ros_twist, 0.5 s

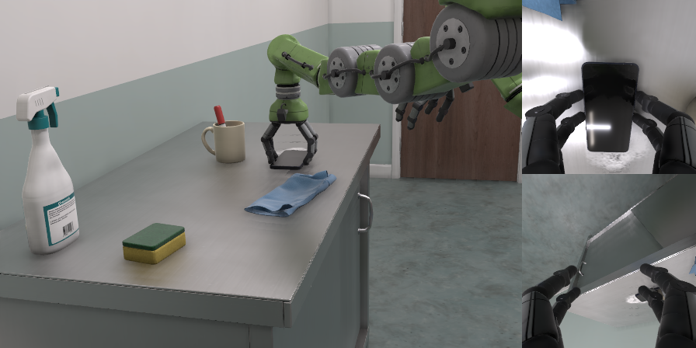R 524 -97 113, 40 7 -91, -18 98 0, 90, tips 18 -53 147, 18 53 147, -18 53 147, -18 -53 147. L 718 146 14, 0 -1 -100, 71 71 0, 71, tips 19 44 146, 18 -43 146, -18 -43 146, -18 44 146. Camera -566 916 400, 85 -45 -27, -48 -88 -4

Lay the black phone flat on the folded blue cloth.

right_twist: {linear: {x: 0.000, y: 0.000, z: 0.000}, angular: {x: 0.00, y: 0.00, z: 0.00}}
right_gripper: {position: 0.090}
right_thumb: {thumb_x: 0.000, thumb_y: 0.000, thumb_z: 0.000}
right_index: {index_x: 0.000, index_y: 0.000, index_z: 0.000}
right_middle: {middle_x: 0.000, middle_y: 0.000, middle_z: 0.000}
right_ring: {ring_x: 0.000, ring_y: 0.000, ring_z: 0.000}
left_twist: {linear: {x: 0.000, y: 0.000, z: 0.035}, angular: {x: 0.00, y: 0.00, z: 0.00}}
left_gripper: {position: 0.056}
left_thumb: {thumb_x: 0.000, thumb_y: 0.000, thumb_z: 0.000}
left_index: {index_x: 0.000, index_y: 0.000, index_z: 0.000}
left_middle: {middle_x: 0.000, middle_y: 0.000, middle_z: 0.000}
left_ring: {ring_x: 0.000, ring_y: 0.000, ring_z: 0.000}
